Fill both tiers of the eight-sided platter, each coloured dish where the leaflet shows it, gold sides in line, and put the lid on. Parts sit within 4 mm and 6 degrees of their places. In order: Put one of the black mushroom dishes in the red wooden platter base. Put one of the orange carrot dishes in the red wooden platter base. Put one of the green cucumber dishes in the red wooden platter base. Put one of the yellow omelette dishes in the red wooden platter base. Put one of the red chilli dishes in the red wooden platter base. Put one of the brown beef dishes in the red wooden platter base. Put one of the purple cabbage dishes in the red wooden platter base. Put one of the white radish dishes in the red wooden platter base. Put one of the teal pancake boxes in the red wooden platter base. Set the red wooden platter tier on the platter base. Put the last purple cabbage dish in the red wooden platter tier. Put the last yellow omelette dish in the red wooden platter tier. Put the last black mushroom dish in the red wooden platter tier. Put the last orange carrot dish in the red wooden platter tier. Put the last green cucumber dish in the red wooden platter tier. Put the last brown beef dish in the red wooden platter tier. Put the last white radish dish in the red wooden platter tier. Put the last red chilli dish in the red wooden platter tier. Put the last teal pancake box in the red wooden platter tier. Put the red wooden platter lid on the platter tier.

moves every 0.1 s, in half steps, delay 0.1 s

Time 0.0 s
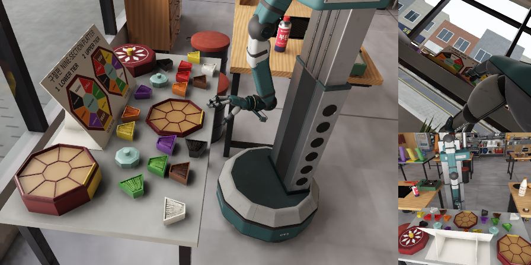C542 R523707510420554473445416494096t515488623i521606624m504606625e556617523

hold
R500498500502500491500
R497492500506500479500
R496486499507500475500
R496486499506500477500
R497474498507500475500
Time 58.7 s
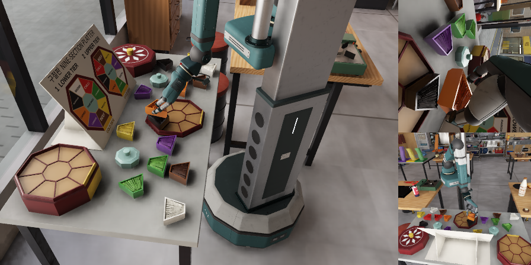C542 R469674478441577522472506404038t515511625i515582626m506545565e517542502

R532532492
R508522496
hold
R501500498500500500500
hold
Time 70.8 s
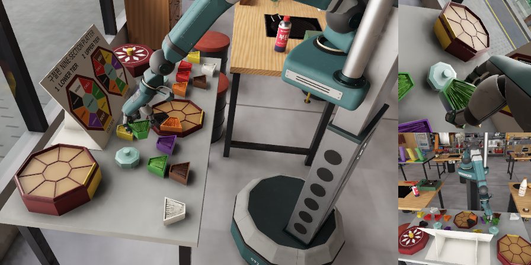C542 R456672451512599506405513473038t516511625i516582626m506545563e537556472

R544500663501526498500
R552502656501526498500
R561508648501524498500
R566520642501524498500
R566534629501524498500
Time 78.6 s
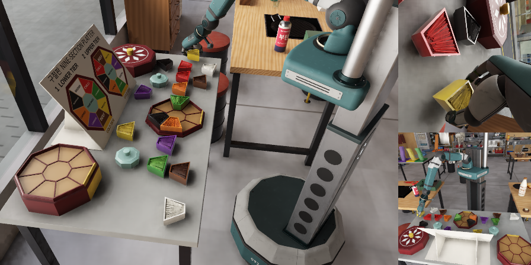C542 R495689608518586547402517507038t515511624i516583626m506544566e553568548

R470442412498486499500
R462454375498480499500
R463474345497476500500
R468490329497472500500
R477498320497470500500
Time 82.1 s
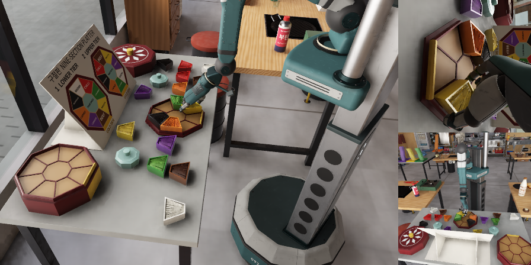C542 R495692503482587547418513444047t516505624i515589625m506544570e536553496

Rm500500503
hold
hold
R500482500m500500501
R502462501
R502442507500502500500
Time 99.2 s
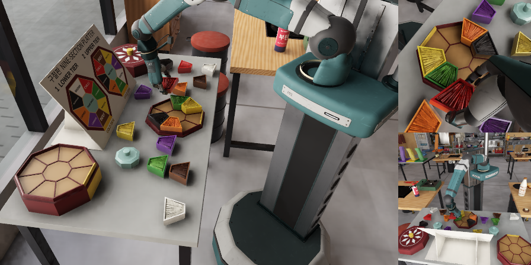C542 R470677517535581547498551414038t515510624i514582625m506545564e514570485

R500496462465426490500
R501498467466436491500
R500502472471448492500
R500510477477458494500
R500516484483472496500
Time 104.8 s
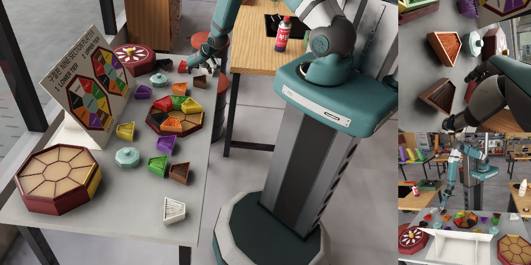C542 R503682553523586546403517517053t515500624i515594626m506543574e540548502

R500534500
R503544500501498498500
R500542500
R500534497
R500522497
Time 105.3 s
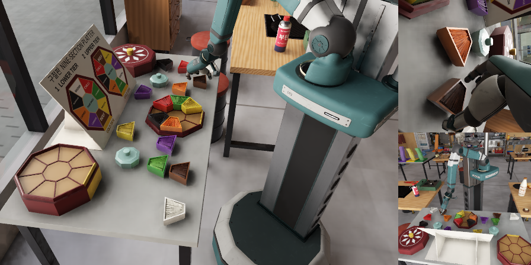C542 R503691553524586546403518517053t515500624i515594626m506543574e538555505

R500512500
R500504500
hold
Rt500506500i500495500
Rt500512500i500489500
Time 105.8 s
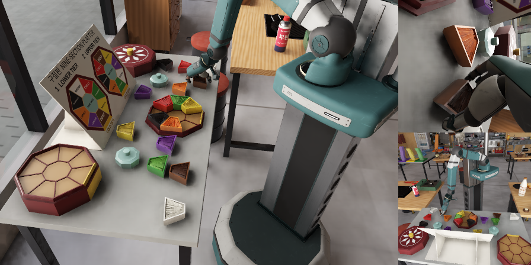C542 R503694553524585546403518517053t515501624i515594626m506543574e537558506

Ri500489500
Rt500511500i500489500
Rt500501500i500499500
Rt500504500i500496500m500500497
hold
Rt500506500i500494500m500500497
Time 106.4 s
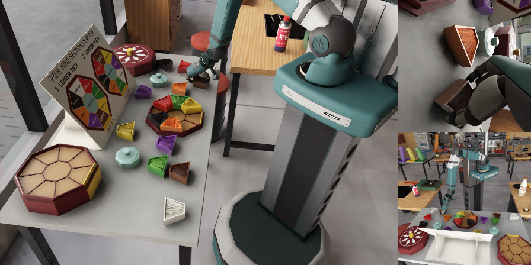C542 R503694553523586546403518517039t515510625i515584626m506543574e537558506

Ri501494500m500500497
Rm500500497
Ri501494500m500500497
R500500500497504500500m500500497
R500498503486516504500
R498498506477530507500m500500497
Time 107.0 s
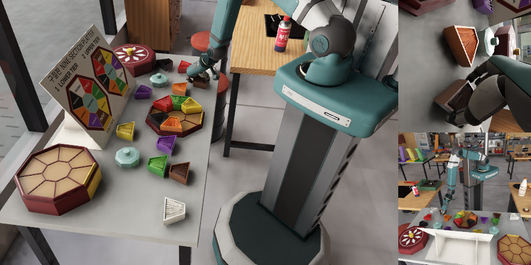C542 R503694552524586544403517518039t515510625i515584626m506544567e537558506

R498498509468544511500
R500498510467552512500
R500498510469554513500
R501500508472554516500
R502500507476554517500
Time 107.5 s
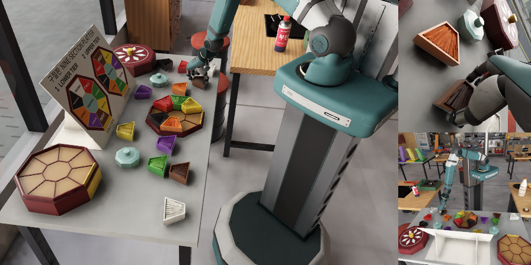C542 R503693553525597508417517553039t515510625i515584626m507544565e539558508

R503500505481552518500
R503502505485546516500
R503500505487538513500
R503484502494522508500
R500464497
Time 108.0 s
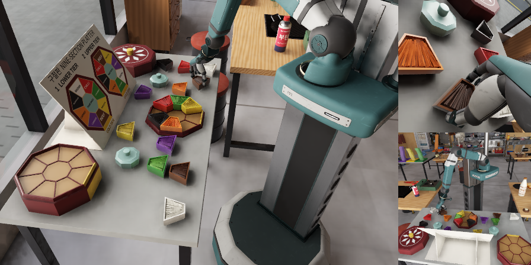C542 R503694554511598486441517579039t515510625i516584626m507544565e541558509

R488446470500492500500
R476436434501482498500
R466440389504470495500t501506500m500501500
R462452355504460495500
R469472337504454495500
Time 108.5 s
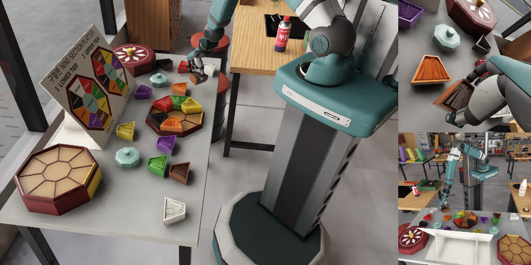C542 R498679537513599489431517571039t515511625i516584626m506544565e539541496

R481492334504454495500
R493508336505454497500
R503516346505456497500
R506518380502466497500
R506518418501476498500
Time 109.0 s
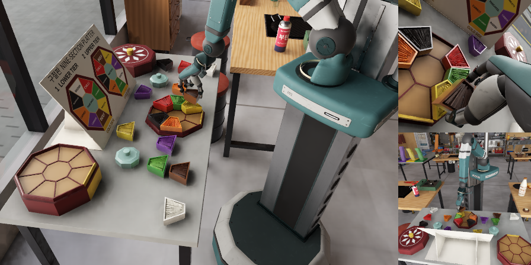C542 R496679501518598500411516542039t515511625i516584626m506544565e532536481

R502512456
R499504482
hold
hold
hold
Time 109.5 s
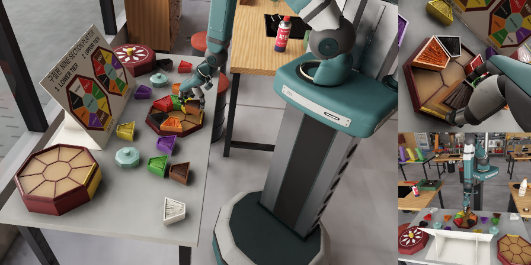C542 R497681491518598503407516533039t516511625i516584626m506544565e528537477

hold
R501506498503494500500
R501516498506488499500
R501524498504490498500
R501528498
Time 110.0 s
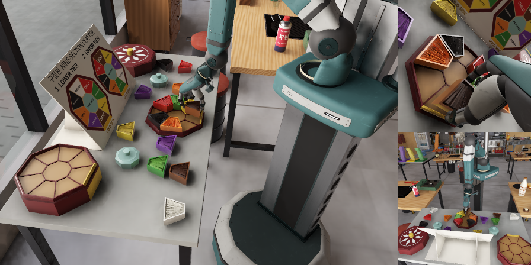C542 R497683490519598506405516528039t516511625i516584626m506544565e527539477

R500528500500498500500
R500528500
R500526500
R500522500t500504500i500495500
R502512501t500501500i500498500
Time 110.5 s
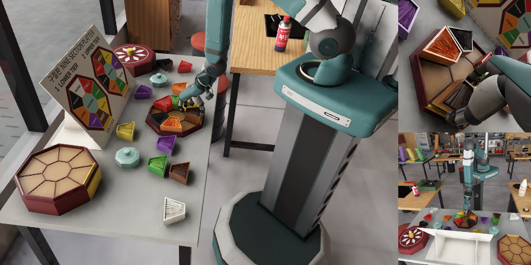C542 R497691490519598506405517527039t516511625i516584626m506544565e523546479

R502504501t500499500i500501500
R500502500500500500500t500497500i500504500
Rt500496500i500505500
R500500500
Rt500497500m500500502
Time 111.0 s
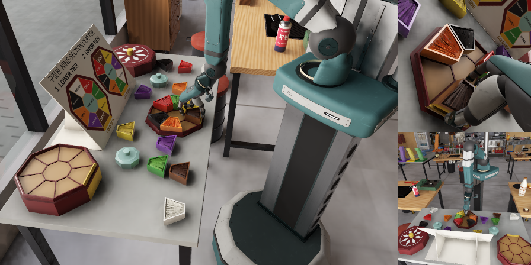C542 R497692490519598507405517527044t515507625i515588626m506544565e522547479

Rm500499505
Rt500498500i500501500m500500506
Rm500500506
Rm500500505
hold
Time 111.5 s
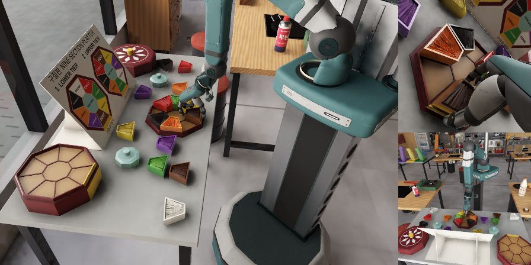C542 R497692490519598507405517527048t516504625i515590626m506544572e522547479

hold
R500484500
R497466495t500497500i500503500
R480452474496498502500
R457446448493496502500
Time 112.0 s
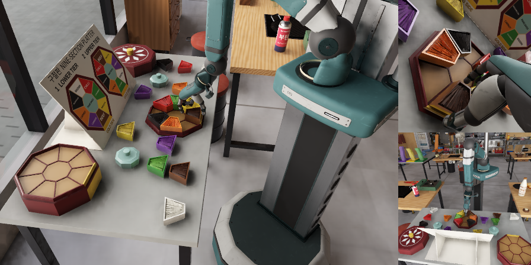C542 R497687489519598506405516527050t516503625i515591626m506544574e524544478

R436454416490494503500
R427468393488494503500
R426492377486494502500
R434508374486494502500
R449516390489494501500
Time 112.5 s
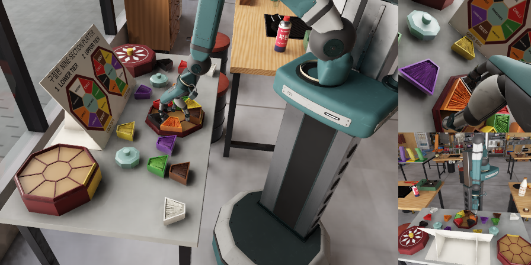C542 R480679465517599497403517520052t516502625i515592626m506544574e523537462

R466516417492496501500
R483510451
hold
hold
R500500497500500500500
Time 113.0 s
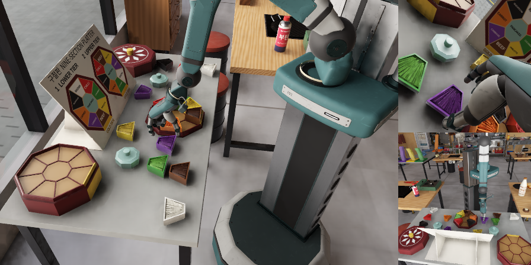C542 R474682451517598492403518516052t516502625i515592626m506544574e518541452

hold
R500504500
R500518500
R500534500
R500544500
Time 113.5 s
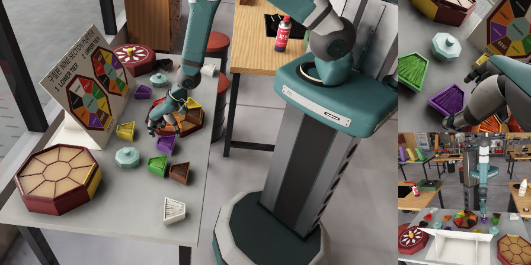C542 R474684450517598492403518516052t516502625i515592626m506544574e518542451

R500544500
R500532500
R500522500
R500512500
hold
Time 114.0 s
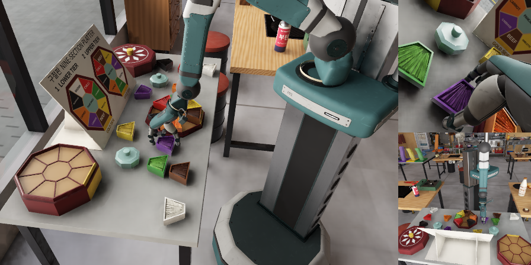C542 R474693450517598492403518516052t516502625i515592626m506544574e513550452

hold
Rt500503500i500496500
Rt500509500i500490500
Rt500509500i500490500
Rt500509500i500490500
Rt500508500i500501500
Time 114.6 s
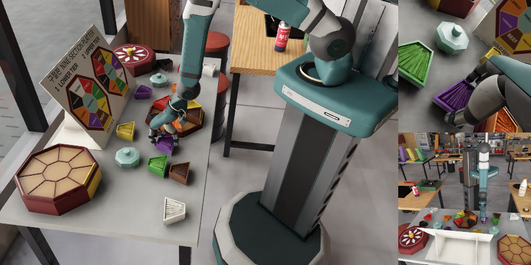C542 R474693450517598492403518516040t516509625i515583626m506544574e512551452

Rt500499500i500498500
Rt500502500i500494500m500500497
hold
Rt500504499m500500497
Rt500505499i501495499m500500497
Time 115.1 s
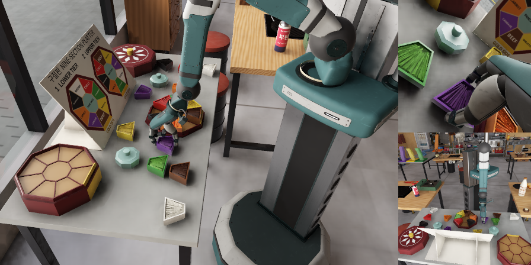C542 R474693450517598492403518516039t515509625i515582626m506544571e512551452

Rt500506499i501494499m500500497
Rt500507500i501493499m500500497
Rm500500497
R500500500499504502500
R500500503493516502500i500493500m500500497
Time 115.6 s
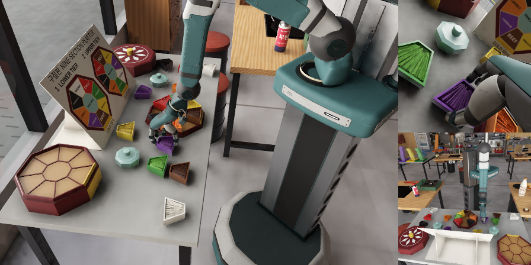C542 R474694450516598492403518517038t515510624i516581625m507544567e512551452

R502500504486530504500
R503500505479542507500
R505502507475548508500
R508502506474550513500
R508504506473550514500
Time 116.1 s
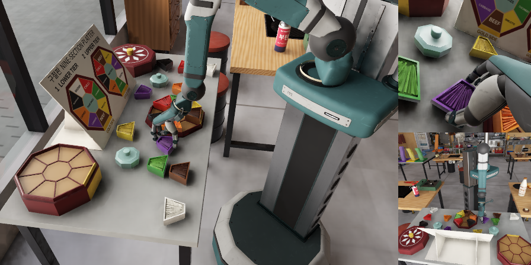C542 R474694451505596473412517545038t515510625i515581626m507544564e512552454

R506504505475546516500
R505500504478538518500
R506484502486522512500
R506464505495510503500
R511444524501504498500
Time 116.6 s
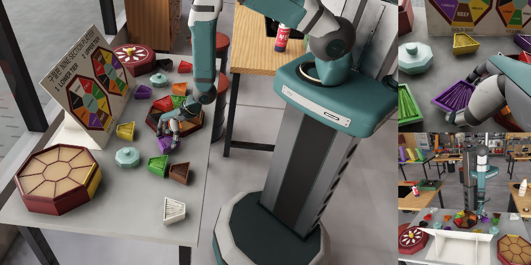C542 R475691451482589458428517568038t515510625i515581626m507544564e511554455

R521434547505504497500
R532438569508506493500
R544454583509508492500
R551480587509508489500
R552502582509508489500
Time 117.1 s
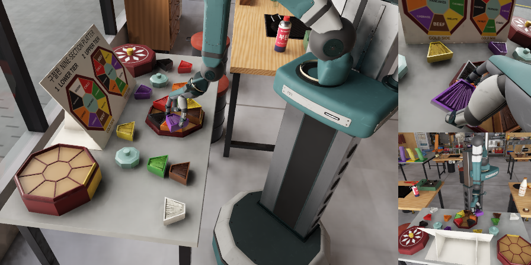C542 R483678467484592464433517573038t515510625i515581626m507544564e522539463

R544516566506508492500
R533516549505506494500
R520510529
hold
hold
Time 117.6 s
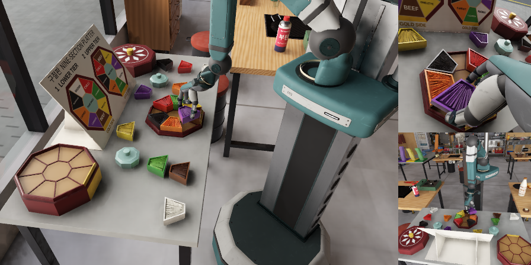C542 R492681480488594468438517576038t515510625i515581626m507544564e525539473

hold
R500502503
R499506504
R499512502
R500514500
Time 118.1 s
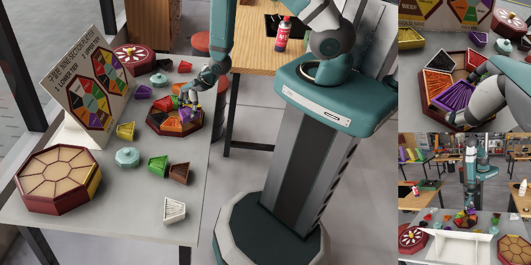C542 R491681480488594469438517577038t515510625i515581626m507544564e525540474

R500520500
R500526500t501507499m500501500
R500530500
R499530502
R502526501
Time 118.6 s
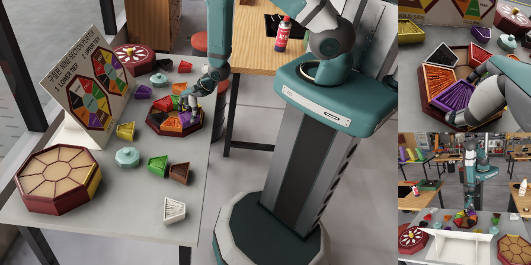C542 R491688480488594469438517577038t516510624i515581626m507545564e521546475

R502522501t501505500i500495499
R500512500t500502500i500498500
R500504500t500499500i500501500
Rt499497500i500503500
Rt499495500i500505500
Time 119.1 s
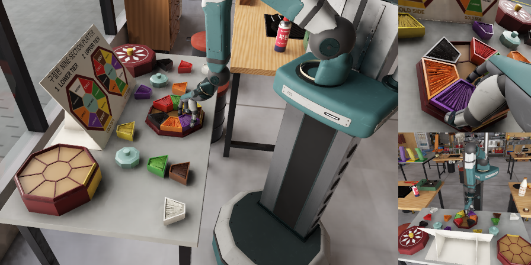C542 R491692480488594469438517577040t516509624i515582626m507545564e519550476

Rt499494500i500508500m500499504
Rt500497500i500505500m500500506
R500500500m500500506
Rm500500506
hold
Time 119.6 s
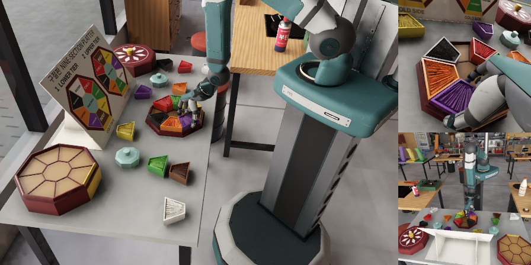C542 R491692480488594469438517577048t515504624i515589625m507544570e519550476

hold
R500484500
R500468497
R494452485502494501500m500500501
R481446467502488501500t500498500i500503500
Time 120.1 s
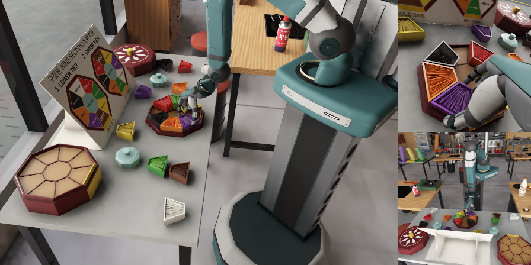C542 R491687480488594469438517576048t515504624i515589625m507544574e520547476

R466448434500480503500
R455460403500472503500
R453478373500464503500
R454492356500460503500
R463500345499458504500
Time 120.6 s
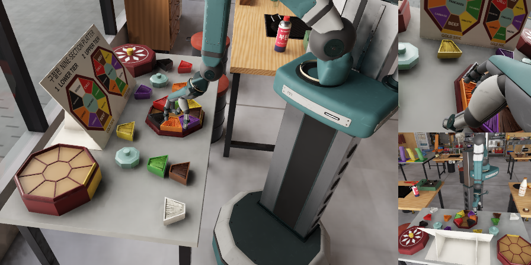C542 R481677454494594468419514556051t515502624i515592625m506544574e521537456

R472502337499458504500
R485500329499458504500
R497498327499458504500
R513500326498458506500
R526502329496458505500
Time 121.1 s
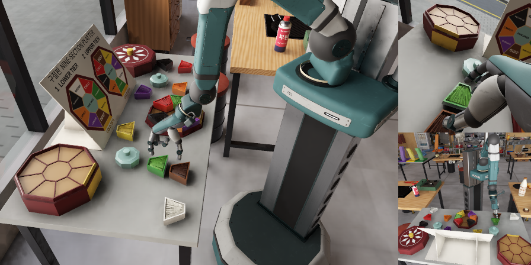C542 R478677416502594467404511526051t515502624i515592625m506544574e521539435

R535510344498462503500
R539518365498468503500
R533520401498476503500
R524516437497486500500
R515510468497494500500
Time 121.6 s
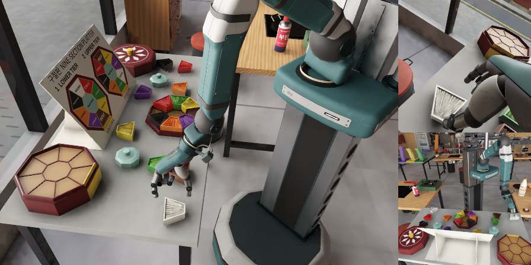C542 R485681384509594468400509498051t515502624i515592625m506544574e524543414

hold
hold
hold
R498518499
R500536500
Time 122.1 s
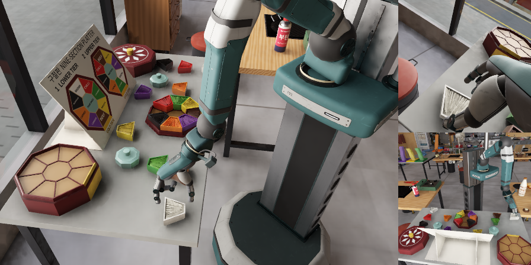C542 R487682382509594467400509496051t515502624i515592625m506544574e525544411

R500546500
R500542500
R502532501
R502522501
hold
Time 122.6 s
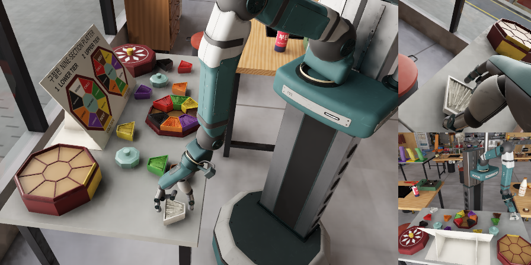C542 R487692382509594467400509496051t515502624i515592625m506544574e520554409

R499504502
hold
Rt500513500i500489500
hold
Rt500513500i500489500
Rt500499500i500501500
